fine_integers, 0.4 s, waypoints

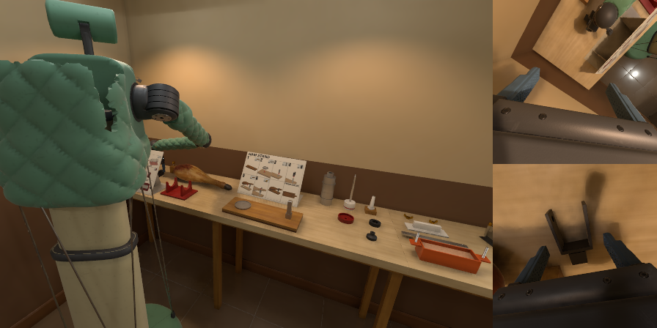R 859 14 46, 9 -4 -99, 36 93 -1, 90. L 947 186 586, 0 -9 -100, -100 7 0, 110. Base. Camera -911 -474 695, 94 -12 -32, -12 -99 3
85904,1409,4614,5589,29891,-397,8958,94672,18566,58608,21036,-22470,918,11000,0,0,0

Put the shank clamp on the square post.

86228,1211,1636,5582,29869,-380,8958,94697,18579,58584,21046,-22482,893,11000,3,-4,1
